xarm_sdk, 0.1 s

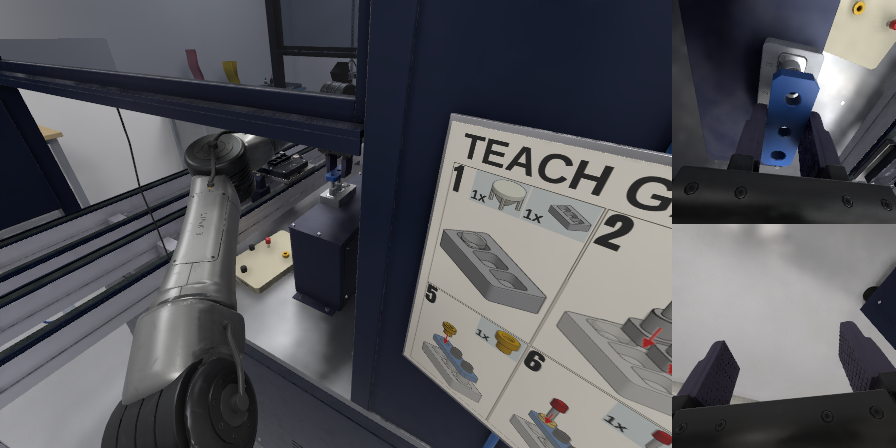R 221 -130 629, 0 0 -100, 0 100 0, 94. L 240 817 1074, 0 0 -100, -82 57 0, 32. Base. Head 85 33. Camera 168 89 1378, 7 84 -54, 100 -9 0
right.set_servo_cartesian([221.2, -129.9, 628.7, 180.0, 0.0, 180.0])
right.set_gripper_position(850)
left.set_servo_cartesian([240.4, 816.7, 1073.6, -180.0, 0.3, -124.6])
left.set_gripper_position(287)
base.move(0.0, 0.0, 0.0)
head.move(85.0, 32.9)

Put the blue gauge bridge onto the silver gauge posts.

right.set_servo_cartesian([221.3, -129.6, 628.7, 180.0, 0.0, 180.0])
left.set_servo_cartesian([240.4, 816.7, 1071.6, -180.0, 0.2, -124.6])
left.set_gripper_position(0)
